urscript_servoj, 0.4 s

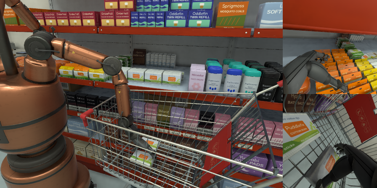R joints 61 86 -26 73 32 -26 8, 112 -637 565, -12 0 -99, -11 -99 1, 81, tips 13 -31 89, 18 110 90, 3 110 91, -11 111 87. L joints -10 25 -16 124 -79 -32 107, 480 58 1059, -4 -82 -57, -98 -8 17, 81, tips 13 10 103, 18 -89 104, 3 -89 105, -11 -90 102. Torso joints 155. Camera -588 -862 1243, 87 29 -39, 32 -95 0
servoj([1.0708, 1.4951, -0.4489, 1.2801, 0.5655, -0.4502, 0.1398]) # right
rq_move(0) # right
set_thumb([0.013, -0.031, 0.089]) # right
set_index([0.018, 0.110, 0.090]) # right
set_middle([0.003, 0.110, 0.091]) # right
set_ring([-0.011, 0.111, 0.087]) # right
servoj([-0.1672, 0.4448, -0.2792, 2.1659, -1.3810, -0.5523, 1.8672]) # left
rq_move(0) # left
set_thumb([0.013, 0.010, 0.103]) # left
set_index([0.018, -0.089, 0.104]) # left
set_middle([0.003, -0.089, 0.105]) # left
set_ring([-0.011, -0.090, 0.102]) # left
set_torso([0.155])

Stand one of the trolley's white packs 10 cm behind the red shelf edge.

servoj([1.0739, 1.5218, -0.4548, 1.2450, 0.5814, -0.4414, 0.1339]) # right
set_thumb([0.013, -0.028, 0.092]) # right
set_index([0.018, 0.103, 0.095]) # right
set_middle([0.003, 0.104, 0.096]) # right
set_ring([-0.011, 0.105, 0.092]) # right
